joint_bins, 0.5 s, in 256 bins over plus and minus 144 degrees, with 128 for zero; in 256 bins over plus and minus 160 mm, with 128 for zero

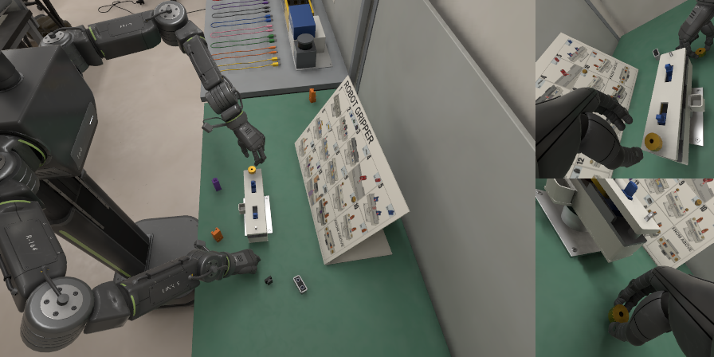R joints 79 61 -119 96 46 -20 45, 514 -296 30, 0 0 -100, 92 39 0, 18, tips 12 22 104, 20 52 106, 6 53 105, -8 35 48, -18 35 43. L joints 92 24 -107 92 70 -41 36, 558 -17 180, 0 -1 -100, -72 70 0, 31, tips 12 -18 105, 20 -61 106, 5 -61 106, -9 -33 55, -18 -32 50. Torso joints 798. Base. Camera 614 -592 912, -2 56 -83, 100 -7 -7

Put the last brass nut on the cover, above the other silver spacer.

140 127 129 129 165 121 87 11 128 129 128 128 127 128 128 128 128 128 129 127 128 128 128 128 128 128 128 128 128 128 99 128 128 128 128 128 128 128 128 128 128 128 128 128 128 128 127 128 128 128
